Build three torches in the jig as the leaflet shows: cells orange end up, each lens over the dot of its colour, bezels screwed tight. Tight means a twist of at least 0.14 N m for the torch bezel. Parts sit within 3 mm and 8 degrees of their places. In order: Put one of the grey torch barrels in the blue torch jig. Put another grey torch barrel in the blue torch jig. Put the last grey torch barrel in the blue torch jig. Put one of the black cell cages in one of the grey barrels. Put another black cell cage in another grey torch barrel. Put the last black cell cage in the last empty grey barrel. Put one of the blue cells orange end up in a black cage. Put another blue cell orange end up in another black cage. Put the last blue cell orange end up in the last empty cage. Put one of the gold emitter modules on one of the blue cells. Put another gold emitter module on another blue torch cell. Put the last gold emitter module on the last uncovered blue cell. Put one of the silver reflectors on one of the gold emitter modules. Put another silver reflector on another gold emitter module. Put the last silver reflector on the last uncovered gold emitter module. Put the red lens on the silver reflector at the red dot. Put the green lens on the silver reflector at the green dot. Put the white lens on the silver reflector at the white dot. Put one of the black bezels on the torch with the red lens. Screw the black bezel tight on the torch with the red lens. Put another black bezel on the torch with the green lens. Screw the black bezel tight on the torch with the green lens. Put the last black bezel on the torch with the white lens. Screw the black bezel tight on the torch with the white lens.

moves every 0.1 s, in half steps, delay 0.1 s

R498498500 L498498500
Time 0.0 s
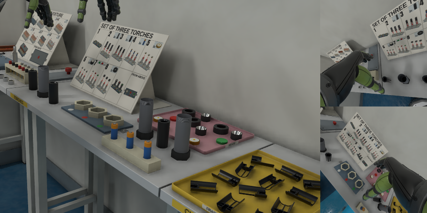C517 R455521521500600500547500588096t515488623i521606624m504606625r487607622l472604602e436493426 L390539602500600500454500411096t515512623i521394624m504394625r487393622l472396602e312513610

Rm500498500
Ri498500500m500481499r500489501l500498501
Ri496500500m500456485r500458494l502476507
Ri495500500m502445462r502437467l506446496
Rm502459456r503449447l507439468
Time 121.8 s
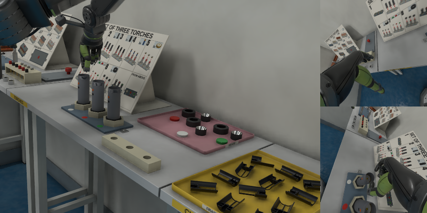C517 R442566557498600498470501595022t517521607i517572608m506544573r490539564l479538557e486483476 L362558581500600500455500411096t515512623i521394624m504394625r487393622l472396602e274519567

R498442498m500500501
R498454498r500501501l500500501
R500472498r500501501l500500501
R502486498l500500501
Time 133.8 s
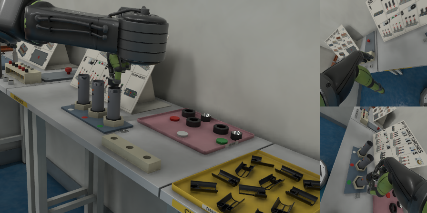C517 R471569522501600500470500595017t517524607i517567608m506545563r490542556l478542551e493521426 L362558581500600500455500411096t515512623i521394624m504394625r487393622l472396602e274519567

R502510500498500496500
R500510502m500500502r500500501l501499501
R500510502t500501499
R500510500i501496499
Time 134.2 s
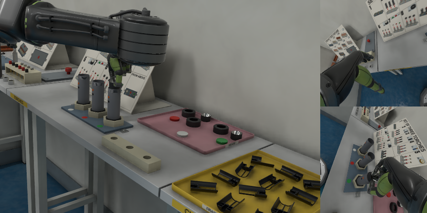C517 R472572523502600499470502595017t516524607i517567608m506545564r490542557l479541552e494522427 L362558581500600500455500411096t515512623i521394624m504394625r487393622l472396602e274519567

R498506500i500499500m500500499l500501500
R498504498t500499500i500501500r500501499
Rt499497500i499503500
Rt499496500i499503499l500500499
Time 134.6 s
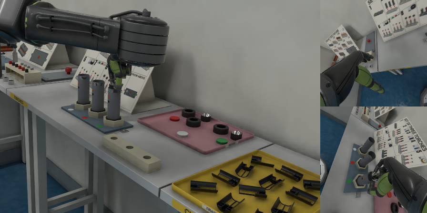C517 R472573523502600499470502595020t516523607i517569608m506545564r490543557l478542552e494522427 L362558581500600500455500411096t515512623i521394624m504394625r487393622l472396602e274519567

Ri500502500
Rt501500500i500502500m500499504r500499502l500498502
R500494500t500498500i499505500m500499507r500496504l500499503
R500482500m500499507r500498506l501498506
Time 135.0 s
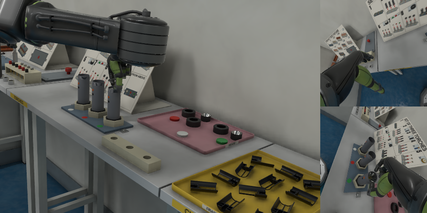C517 R472573523502600499470502595023t516520607i517573608m506544567r490541558l478540553e494522427 L362558581500600500455500411096t515512623i521394624m504394625r487393622l472396602e274519567

R504470498t500498500m500500506l500500504
R520462495500502500500m500500504r500499503l500500502
R542464494500506500500r500500502l500500502
R568482490500514500500r500500502
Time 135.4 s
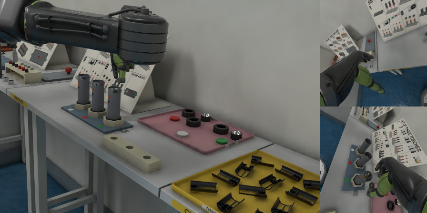C517 R477566522502600499472501596027t516518607i516576608m506543573r490540563l478540557e493521425 L362558581500600500455500411096t515512623i521394624m504394625r487393622l472396602e274519567

R589500487500520500500i500499500m500500501r500500502
R597516487500524500500r500500502l500500501
R599524487500528500500
R601528485502528500500l501499501
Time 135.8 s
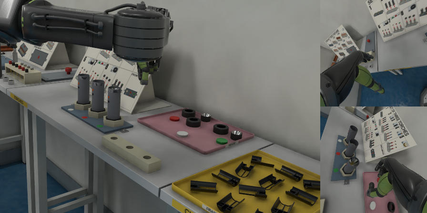C517 R500570519501600499493501600026t516518607i516575608m506543574r490540566l478540559e492519422 L362558581500600500455500411096t515512623i521394624m504394625r487393622l472396602e274519567

R601528485502528500500
R599528487500528500500
R599530487500528498500
R599528487500528498500
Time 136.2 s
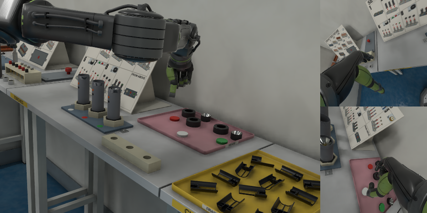C517 R520576516501600499511501599026t516518607i516575608m506543574r490540566l479539559e492520423 L362558581500600500455500411096t515512623i521394624m504394625r487393622l472396602e274519567

R599528487500528500500
R599528487502528498500e509512526
R597528487502528498500e512510531
R597528487500528498500
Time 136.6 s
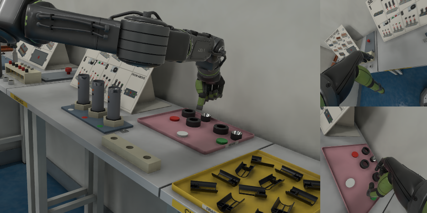C517 R543582512500600500532500595026t516518607i516575608m506543574r490540566l479539559e494523429 L362558581500600500455500411096t515512623i521394624m504394625r487393622l472396602e274519567

R595532487500526498500
R584534490500518498500
R568536492500512498500
R542532496
